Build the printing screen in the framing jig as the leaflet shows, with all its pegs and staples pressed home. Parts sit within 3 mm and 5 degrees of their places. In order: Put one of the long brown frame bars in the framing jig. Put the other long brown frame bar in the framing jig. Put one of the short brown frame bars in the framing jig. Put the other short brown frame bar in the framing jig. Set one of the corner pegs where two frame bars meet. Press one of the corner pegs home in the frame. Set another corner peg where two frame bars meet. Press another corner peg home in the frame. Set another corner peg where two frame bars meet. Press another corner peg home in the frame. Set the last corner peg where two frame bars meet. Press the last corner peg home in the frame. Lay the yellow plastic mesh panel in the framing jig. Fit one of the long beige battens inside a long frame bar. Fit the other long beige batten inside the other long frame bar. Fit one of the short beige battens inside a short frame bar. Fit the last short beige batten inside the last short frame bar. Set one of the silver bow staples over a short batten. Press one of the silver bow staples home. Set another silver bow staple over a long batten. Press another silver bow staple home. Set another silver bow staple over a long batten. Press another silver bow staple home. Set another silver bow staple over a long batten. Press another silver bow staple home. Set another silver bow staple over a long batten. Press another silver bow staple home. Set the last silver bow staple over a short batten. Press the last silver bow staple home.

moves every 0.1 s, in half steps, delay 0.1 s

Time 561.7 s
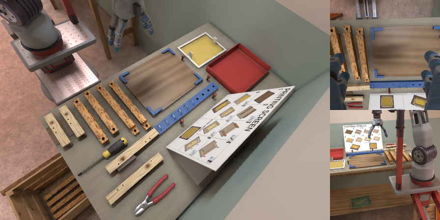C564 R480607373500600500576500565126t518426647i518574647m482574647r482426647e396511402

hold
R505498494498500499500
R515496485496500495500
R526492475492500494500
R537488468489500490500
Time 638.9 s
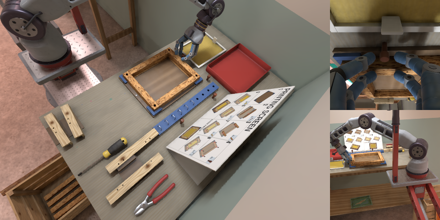C564 R538661407462587468565501424029t518478647i518523647m482523647r482478647e477569412

Rt500505500i500495500m500495500r500505500
Rt500505500i500495500m500495500r500505500
Rt500505500i500495500m500501500r500505500
Rt500505500i500495500m500501500r500505500
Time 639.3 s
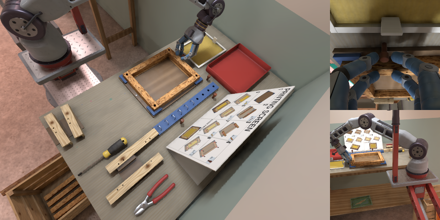C564 R538661407462587468565501424016t518485647i518516647m482518647r482484647e477569412

Rt500505500i500495500m500502500r500505500
R500502500t500500499i500499500r500505500
Rt500499500r500506500
Ri500500499r500506500
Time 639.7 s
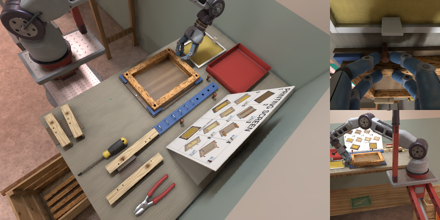C564 R538661407462587468564501424013t518486647i518515647m482520647r482489647e477569412

Rr500506500
Rt500502499i500497499m500499500r500502499
Rt500506498i500492498m500493498r500506497
Rt500508497i500488496m500489497r500509495
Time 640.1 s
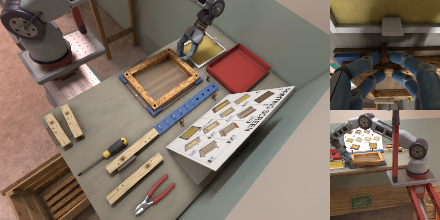C564 R538661407462587468564501424012t518486647i518514646m482518646r482494646e477569412

hold
Rt500505498i500493497m500498499r500501499
Rt500504498i500495498m500502500r500498501
R500494500t500507497i500490496m500497499r500502499
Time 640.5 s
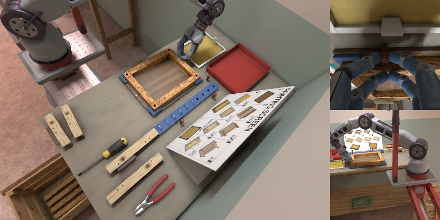C564 R538661407462587468565501424011t518487646i518514646m482513645r482498644e477569412

R500478500t500510496i500485494m500492497r500508496
R502464501i500484494m500491497
R501454503t500510496
R496452503r500507497
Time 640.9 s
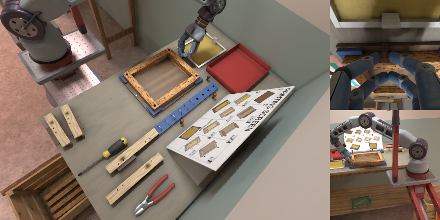C564 R538655408462587468564501424010t518487646i518513646m482511644r482499643e475566412

R489452503
R478464507
R465480511
R456492515
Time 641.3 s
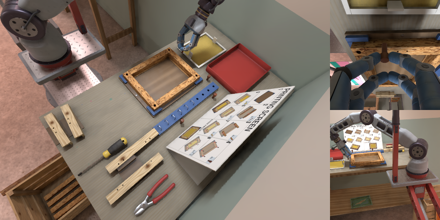C564 R534647409462587468565501424010t518487646i518513646m482511644r482499643e471559412

R450498519501500498500
R451498520
R456498515t500512495i500483493m500491496r500509495
R462500512t500511496i500485494m500493497r500507496
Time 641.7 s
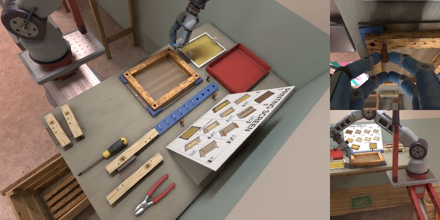C564 R524647413463587469565500424010t518487646i518513646m482511644r482499643e465550414

R468502513
R478506511t500510496
R488508505
R495508502
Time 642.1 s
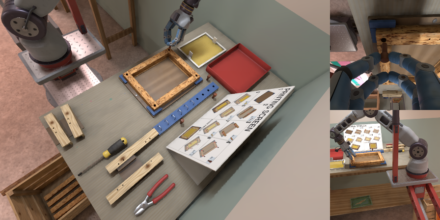C564 R519648415463587469565500424010t518487646i518513646m482511644r482500643e462547415

hold
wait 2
R501502498
R501506498
R500508500
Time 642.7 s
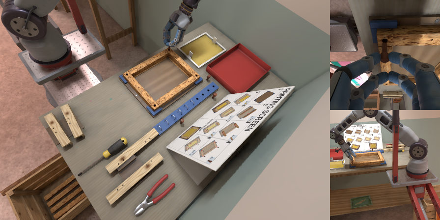C564 R519649414462587469565500424010t518487646i518513646m482511644r482500643e463547415

R500508500
R498506499
R499504497
hold
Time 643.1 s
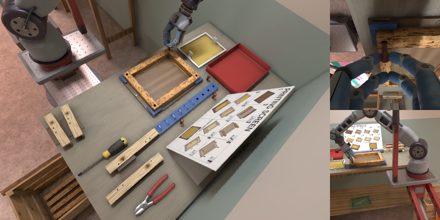C564 R518650414462587469565500424010t518487646i518513646m482511644r482500643e463548415

hold
hold
R500504500
R499508502
R499508502
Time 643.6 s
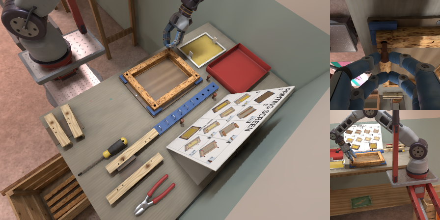C564 R518651414462587469565500424010t518487646i518513646m482511644r482500643e463548415

R499506502
R500506500
R500506500
R500506500
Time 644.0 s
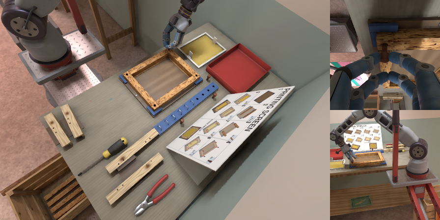C564 R518652414462587469565500424010t518487646i518513646m482511644r482500643e464548415

R500504500
hold
R500502500
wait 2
R500504500t500511495i500483492m500491496r500509495
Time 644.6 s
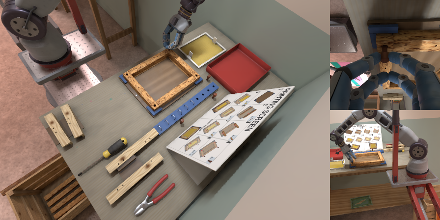C564 R518653414463587469565500424010t518487646i518513646m482511644r482500643e464549415

R500506500t500510496i500484493m500493497r500507497
R498508499t500511495i500483492m500491496r500508495
R498510499t500513494i500480491m500488495r500511494
R498512499t500516493i500477489m500485493r500514492
